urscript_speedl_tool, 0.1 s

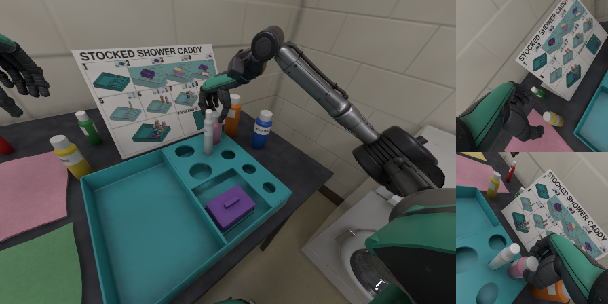R -16 251 416, 0 100 2, -89 -1 46, 26, tips 15 26 124, 21 66 125, 4 66 125, -12 60 121, -28 63 109. L -350 168 286, 0 100 0, 22 0 -98, 58, tips 15 -10 125, 21 -83 125, 3 -83 125, -12 -84 122, -27 -86 109. Base. Head -26 32. Camera 398, 7 68 73, 100 -10 0

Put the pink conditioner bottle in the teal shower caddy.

speedl(in_tool([0.000, 0.000, 0.000, 0.00, 0.00, 0.00]), a=5) # right
rq_move(226) # right
set_thumb([-0.010, -0.080, 0.020]) # right
set_index([0.000, 0.050, 0.010]) # right
set_middle([0.000, 0.030, 0.010]) # right
set_ring([0.000, 0.000, 0.000]) # right
set_little([0.000, 0.000, 0.000]) # right
speedl(in_tool([0.000, 0.000, 0.000, 0.00, 0.00, 0.00]), a=5) # left
rq_move(99) # left
set_thumb([0.000, 0.000, 0.000]) # left
set_index([0.000, 0.000, 0.000]) # left
set_middle([0.000, 0.000, 0.000]) # left
set_ring([0.000, 0.000, 0.000]) # left
set_little([0.000, 0.000, 0.000]) # left
set_base([0.000, 0.000, 0.00])
set_head([0.00, 0.00])
